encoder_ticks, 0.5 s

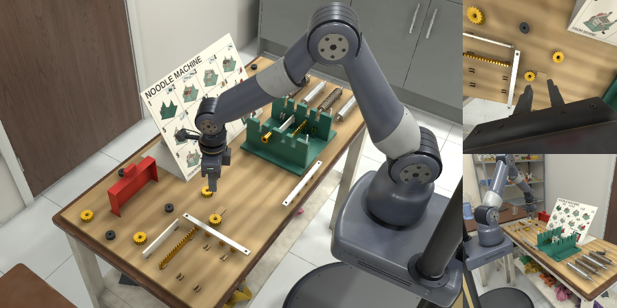R joints -20 43 86 -1 51 -5, 498 162 889, 0 -1 -100, 44 -90 1, 32. Torso joints 505. Base. Camera 46 876 1791, 35 -63 -69, -87 -50 1
1815,2534,3032,2042,2627,1987,32,505,0,0,2048

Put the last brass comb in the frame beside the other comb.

1667,2643,2851,2048,2695,1655,32,505,0,0,2048
